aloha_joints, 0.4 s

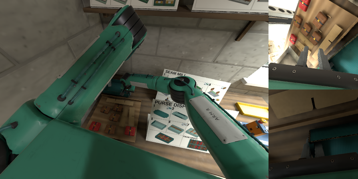R joints 81 -19 -114 51 88 -66 70, 601 220 888, 14 0 -99, -7 100 0, 9. L joints 113 -18 135 91 48 87 67, 517 331 1060, -51 -27 -82, 72 38 -58, 26. Torso joints 740. Base. Head 17 49. Camera 132 25 1528, 63 19 -75, 29 -96 0
[1.973, -0.314, 2.355, 1.591, 0.843, 1.518, 1.174, 0.24, 1.407, -0.334, -1.985, 0.891, 1.533, -1.146, 1.225, 0.08, 0.740, 0.000, 0.000, 0.000, 0.299, 0.848]

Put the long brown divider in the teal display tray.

[1.976, -0.315, 2.354, 1.592, 0.841, 1.521, 1.174, 0.24, 1.465, -0.309, -1.959, 0.957, 1.547, -1.176, 1.250, 0.40, 0.738, 0.000, 0.000, 0.000, 0.301, 0.848]
